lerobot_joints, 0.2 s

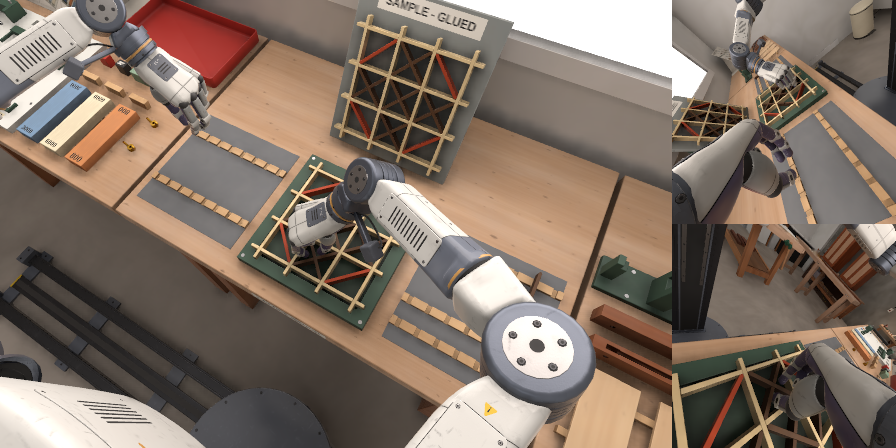R joints 91 18 -107 82 136 -63 -83, 474 28 30, -4 4 -100, -63 78 6, 6, tips 15 32 125, 16 61 126, 7 43 72, -10 40 64, -21 38 57. L joints 91 62 -87 76 125 -84 -75, 550 349 138, 0 0 -100, -2 100 0, 17, tips 15 -31 124, 24 -62 125, 6 -62 125, -10 -40 66, -21 -39 59. Torso joints 651. Camera 262 -196 740, 36 27 -89, 52 -85 -5
{"right_j1.pos": 91.0, "right_j2.pos": 18.5, "right_j3.pos": -107.2, "right_j4.pos": 81.5, "right_j5.pos": 135.6, "right_j6.pos": -62.6, "right_j7.pos": -82.9, "right_grip.pos": 6, "right_thumb_x.pos": 14.7, "right_thumb_y.pos": 31.6, "right_thumb_z.pos": 124.6, "right_index_x.pos": 15.5, "right_index_y.pos": 61.4, "right_index_z.pos": 125.7, "right_middle_x.pos": 6.6, "right_middle_y.pos": 43.0, "right_middle_z.pos": 72.0, "right_ring_x.pos": -9.8, "right_ring_y.pos": 40.1, "right_ring_z.pos": 63.6, "right_little_x.pos": -21.0, "right_little_y.pos": 37.9, "right_little_z.pos": 56.8, "left_j1.pos": 90.7, "left_j2.pos": 61.6, "left_j3.pos": -86.8, "left_j4.pos": 76.0, "left_j5.pos": 125.4, "left_j6.pos": -83.8, "left_j7.pos": -75.4, "left_grip.pos": 17, "left_thumb_x.pos": 14.9, "left_thumb_y.pos": -30.8, "left_thumb_z.pos": 124.3, "left_index_x.pos": 23.8, "left_index_y.pos": -62.2, "left_index_z.pos": 125.2, "left_middle_x.pos": 6.5, "left_middle_y.pos": -62.4, "left_middle_z.pos": 124.7, "left_ring_x.pos": -10.0, "left_ring_y.pos": -39.9, "left_ring_z.pos": 66.4, "left_little_x.pos": -21.5, "left_little_y.pos": -39.2, "left_little_z.pos": 59.4, "t1.pos": 650.5}

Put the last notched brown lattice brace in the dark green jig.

{"right_j1.pos": 91.2, "right_j2.pos": 18.6, "right_j3.pos": -107.0, "right_j4.pos": 81.7, "right_j5.pos": 135.6, "right_j6.pos": -62.7, "right_j7.pos": -82.8, "right_grip.pos": 5, "right_thumb_x.pos": 14.7, "right_thumb_y.pos": 32.0, "right_thumb_z.pos": 124.6, "right_index_x.pos": 15.7, "right_index_y.pos": 61.3, "right_index_z.pos": 125.7, "right_middle_x.pos": 6.6, "right_middle_y.pos": 43.3, "right_middle_z.pos": 73.2, "right_ring_x.pos": -9.8, "right_ring_y.pos": 40.1, "right_ring_z.pos": 65.7, "right_little_x.pos": -20.6, "right_little_y.pos": 38.5, "right_little_z.pos": 57.3, "left_j1.pos": 90.7, "left_j2.pos": 61.6, "left_j3.pos": -86.8, "left_j4.pos": 76.0, "left_j5.pos": 125.4, "left_j6.pos": -83.8, "left_j7.pos": -75.4, "left_grip.pos": 17, "left_thumb_x.pos": 14.8, "left_thumb_y.pos": -30.9, "left_thumb_z.pos": 124.3, "left_index_x.pos": 23.9, "left_index_y.pos": -62.6, "left_index_z.pos": 125.4, "left_middle_x.pos": 6.5, "left_middle_y.pos": -62.3, "left_middle_z.pos": 124.8, "left_ring_x.pos": -10.0, "left_ring_y.pos": -39.9, "left_ring_z.pos": 66.4, "left_little_x.pos": -21.1, "left_little_y.pos": -39.1, "left_little_z.pos": 59.0, "t1.pos": 650.5}
